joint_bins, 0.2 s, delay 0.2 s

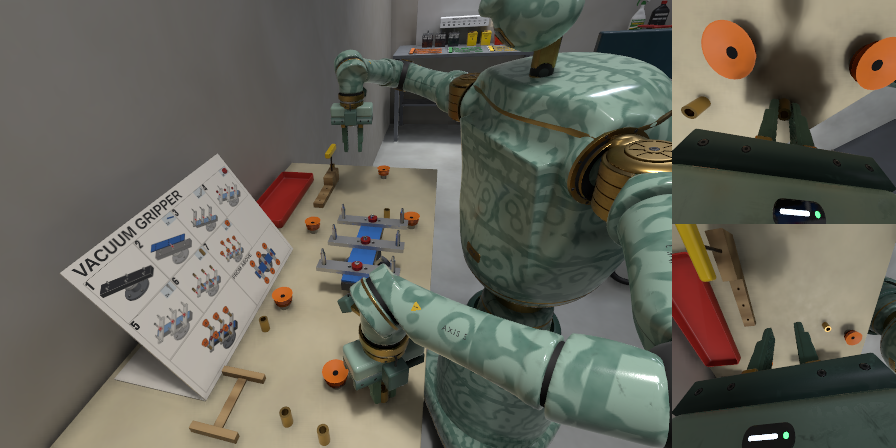R joints 96 82 -70 129 -127 129 110, 358 -360 180, 1 -1 -100, -95 31 -1, 28. L joints 91 59 -95 112 110 -95 4, 453 281 21, 0 -1 -100, -98 -21 0, 16. Torso joints 286. Base. Camera 545 597 566, -10 -83 -55, -98 17 -7

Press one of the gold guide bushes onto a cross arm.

128 128 128 128 128 128 128 66 140 129 130 133 143 116 136 1 128 128 128 128
